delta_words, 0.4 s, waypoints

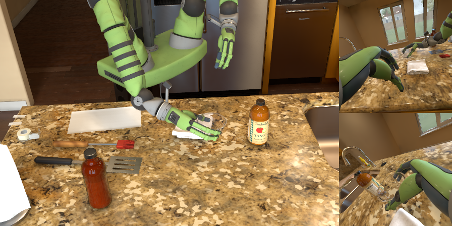R 94 797 1097, 85 48 22, 28 -5 -96, 81, tips 15 -6 147, 23 92 144, 6 88 144. L 154 726 1405, -29 86 -42, -20 37 90, 50, tips 15 -9 146, 23 -73 144, 6 -73 143. Camera 878, -3 56 83, 100 6 0

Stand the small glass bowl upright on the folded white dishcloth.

R left 47 down 8 away 85 ccw 1 close 2t502508500i500490500m500499500 L right 0 close 1t500501500i500500500m500500500
